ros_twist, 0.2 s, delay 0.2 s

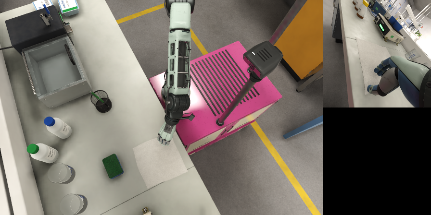R 479 237 27, 1 1 -100, 76 65 1, 36, tips 13 15 104, 18 64 105, 3 64 106, -10 64 102, -23 66 92. Camera 631 453 1027, -18 -34 -92, -90 44 1

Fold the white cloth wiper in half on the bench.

twist: {linear: {x: 0.001, y: -0.004, z: -0.013}, angular: {x: 0.00, y: 0.00, z: 0.00}}
gripper: {position: 0.036}
thumb: {thumb_x: 0.000, thumb_y: 0.000, thumb_z: 0.000}
index: {index_x: 0.000, index_y: 0.000, index_z: 0.000}
middle: {middle_x: 0.000, middle_y: 0.000, middle_z: 0.000}
ring: {ring_x: 0.000, ring_y: 0.000, ring_z: 0.000}
little: {little_x: 0.000, little_y: 0.000, little_z: 0.000}
